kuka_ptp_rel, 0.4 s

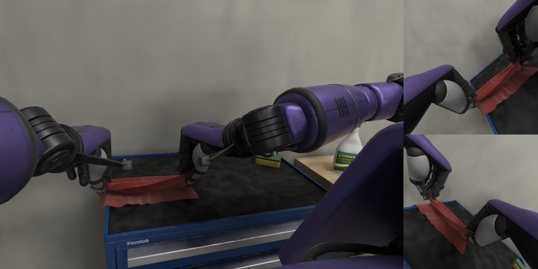R joints 103 -15 -95 89 -142 85 -85, 697 356 60, 37 10 -92, 89 24 39, 0, tips 26 73 218, 37 93 221, 7 89 220, -22 88 213, -48 91 191. L joints 29 104 -32 125 56 -24 47, 707 601 58, 39 -7 -92, -91 15 -39, 0, tips 26 -70 218, 37 -93 221, 7 -89 218, -22 -88 213, -48 -92 191. Torso joints 388. Camera 12 541 431, 90 -29 -32, -29 -96 5

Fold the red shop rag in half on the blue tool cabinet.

R: PTP_REL {A1 -0.81, A2 -0.12, A3 0.26, A4 0.44, A5 -0.79, A6 0.75, A7 0.04}
L: PTP_REL {A1 1.36, A2 0.51, A3 -2.07, A4 0.43, A5 -0.44, A6 0.88, A7 0.54}
SET_torso({t1 2.1})
